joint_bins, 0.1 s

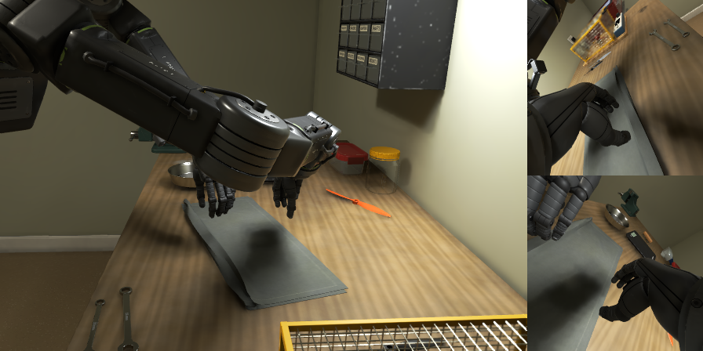R joints 37 59 -48 87 93 -55 -49, 515 -299 70, 0 1 -100, 53 85 1, 44, tips 13 11 104, 18 68 105, 3 67 105, -11 68 102, -23 69 92. L joints 104 -22 -146 75 24 24 78, 394 -194 76, -1 -2 -100, 31 95 -2, 44, tips 12 -11 104, 18 -67 106, 3 -68 105, -11 -68 103, -23 -70 92. Torso joints 824. Camera -203 -826 426, 74 60 -31, 64 -77 3

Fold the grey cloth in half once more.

129 126 127 126 128 127 126 139 128 128 128 128 128 128 128 128 128 128 128 128 128 128 128 118 129 136 118 102 134 140 139 128 128 128 128 128 128 128 128 128 128 128 128 128 128 128 126
